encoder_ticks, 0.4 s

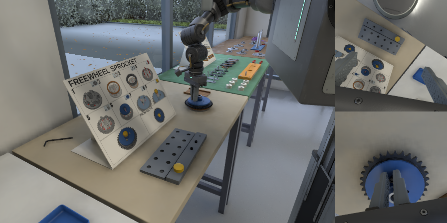R joints 87 60 -122 121 -60 -19 104, 363 -393 933, 0 0 -100, 67 -74 0, 9. L joints 138 6 -87 120 -69 45 -146, 316 16 1345, 0 0 -100, 0 100 0, 110. Torso joints 879. Base. Camera 296 588 1358, 17 -87 -45, -98 -19 0
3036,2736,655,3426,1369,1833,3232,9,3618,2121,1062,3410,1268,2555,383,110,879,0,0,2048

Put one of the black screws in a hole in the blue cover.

3033,2736,654,3427,1371,1831,3232,24,3618,2121,1062,3410,1268,2555,383,110,879,0,0,2048
